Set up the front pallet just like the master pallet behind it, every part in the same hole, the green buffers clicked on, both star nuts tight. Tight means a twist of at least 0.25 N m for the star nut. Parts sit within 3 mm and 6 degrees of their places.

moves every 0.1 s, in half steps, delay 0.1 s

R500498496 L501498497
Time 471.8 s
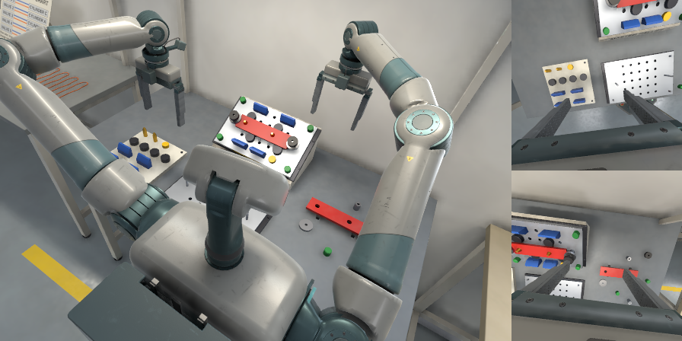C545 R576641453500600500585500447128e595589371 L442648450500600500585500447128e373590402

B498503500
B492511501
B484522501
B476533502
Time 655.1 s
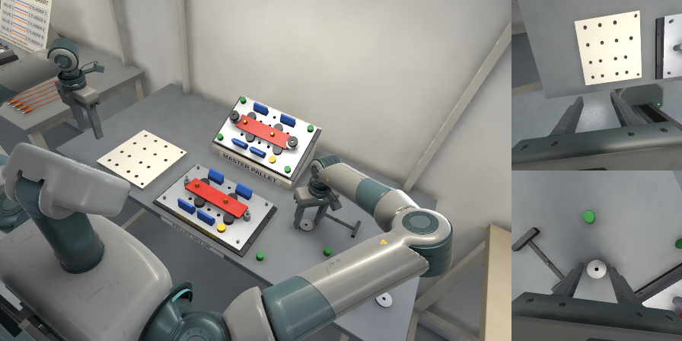C545 R564714402500600500403500476063e590617326 L380672451500600500586500449066e310640417

R501502497
R501500497500500500460
R501500497500500500460
R501498497500500500460
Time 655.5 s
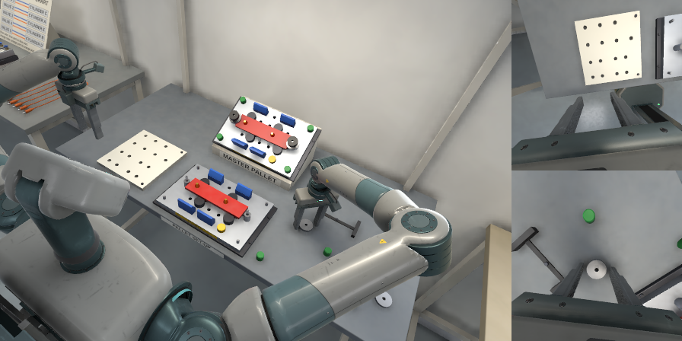C545 R564715402500600500403500476061e590617326 L380672451500600500586500449066e310640417

R501498497502500499490
R501498497502500499490
R501498497500500500490
hold
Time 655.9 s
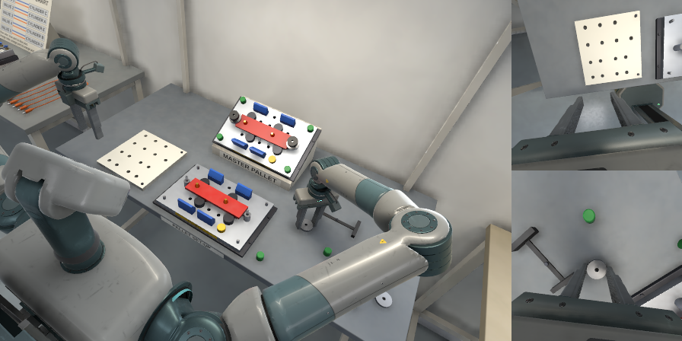C545 R564715402500600500403500476047e590617326 L380672451500600500586500449066e310640417

hold
R499498498
hold
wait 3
R499480498
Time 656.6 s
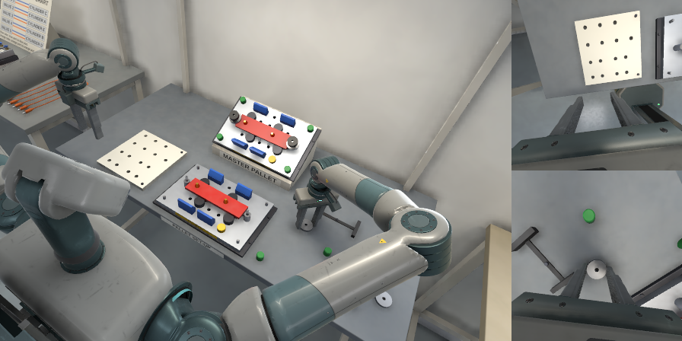C545 R564715402500600500403500476047e590617326 L380672451500600500586500449066e310640417

R495460498502504499500
R479430502502510499500
R460410509500516500500
R431406517500524500500
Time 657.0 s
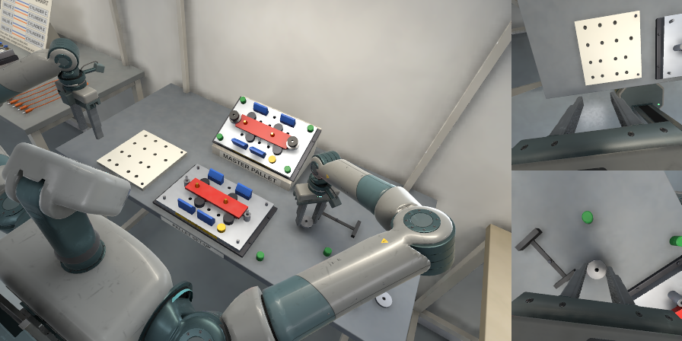C545 R562707402500600501402500480047e589612325 L380672451500600500586500449066e310640417

R408414525498532501500e454438544
R386434530500542500500e443440560
R377450534500550500500e436444569
R371464534500556500500e431450576
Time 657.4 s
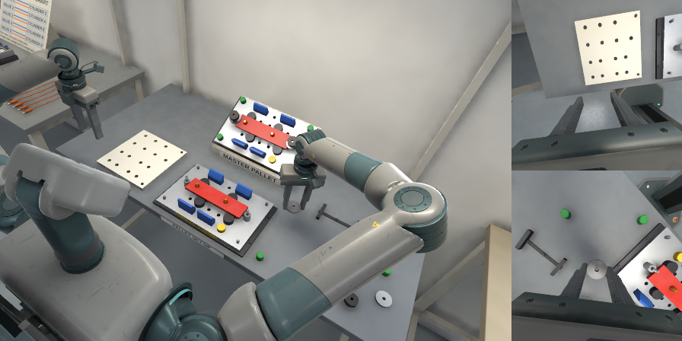C545 R545695407500600500400500501047e580602333 L379672451500600500586500449066e310640417

R369474535501560502500e423454579
R367482534501562502500
R367488534501566502500
R365492535501568502500
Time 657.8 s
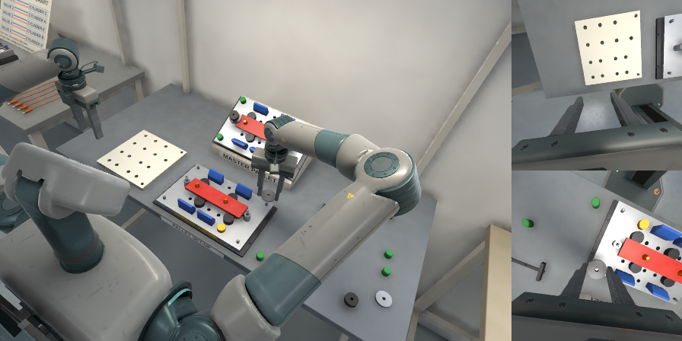C545 R524691414500600500406500535047e567595346 L379672451500600500586500449066e310640417

R365496537501570502500
R365498537500568500500
R365498537500568500500e383472573
R365498535500566500500
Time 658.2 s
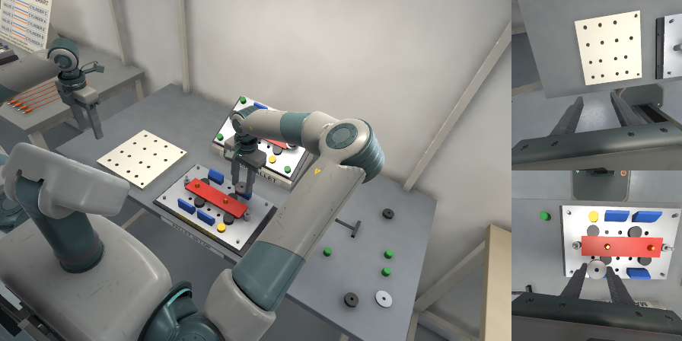C545 R502691420500600499427501568047e550590359 L380672451500600500586500449066e310640417

R367496534503564501500
R367498534503560501500
R371498534503554501500
R377500534501546502500
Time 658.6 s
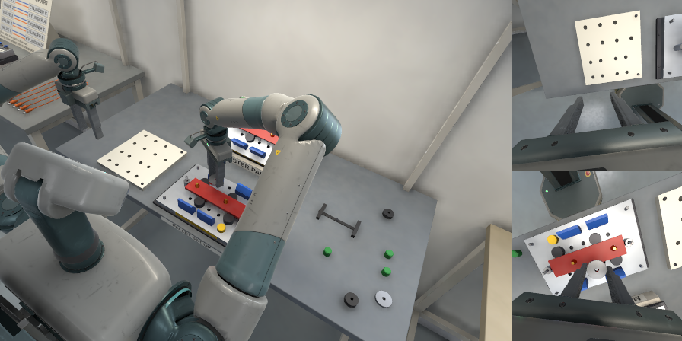C545 R480691426500600500455500589047e530586368 L379672451500600500586500449066e310640417

R388500529501538502500 L501498497
R406504524501530502500
R425506517502522499500
R450512511502514499500
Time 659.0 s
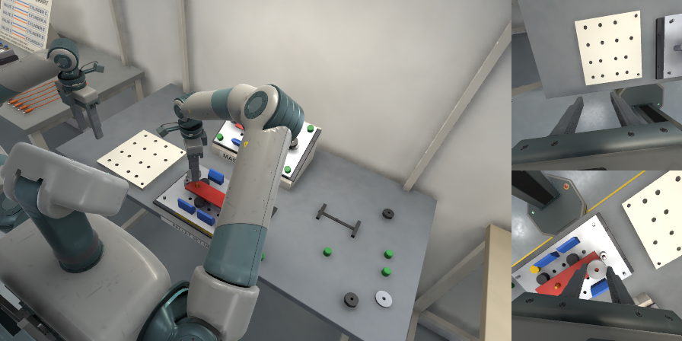C545 R465692431500600500471500596047e518587373 L379672451500600500586500449066e310640417

R472516506
R489514500
R497508499
hold
